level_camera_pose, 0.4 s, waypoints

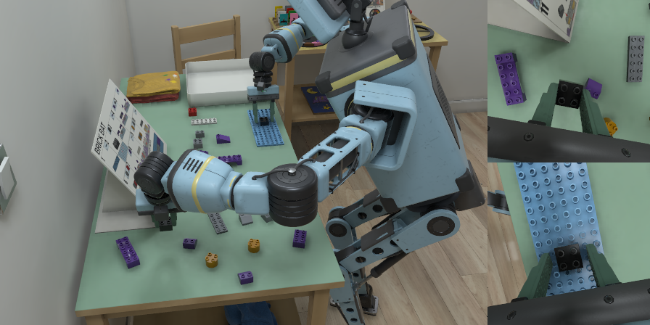R 64 866 1520, 4 95 -31, -99 0 -13, 48. L -207 796 885, -4 95 30, 99 0 12, 30. Base. Camera 893, -1 57 82, 100 1 0
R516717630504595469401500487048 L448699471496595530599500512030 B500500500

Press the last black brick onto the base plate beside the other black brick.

R515711630503595470401500487048 L451699476496595530599500512000
